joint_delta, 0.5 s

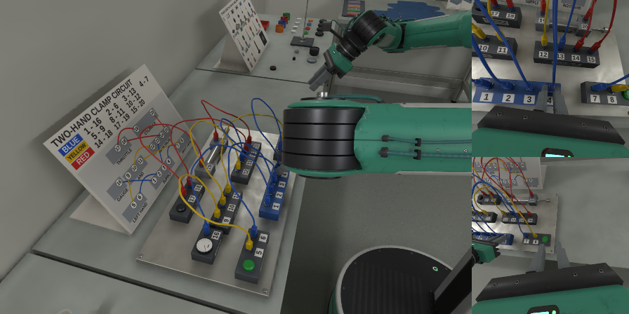R joints 50 50 -52 135 46 -89 52, 521 -184 220, 57 17 -80, 28 -96 0, 22. L joints 92 20 -124 115 36 -69 114, 554 52 65, 60 -2 -80, -4 -100 0, 12. Torso joints 666. Base. Camera 444 735 684, 26 -72 -65, -94 -33 -1

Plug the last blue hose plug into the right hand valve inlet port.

R501500501503501498502500 L506504506504516501490488 B500500500
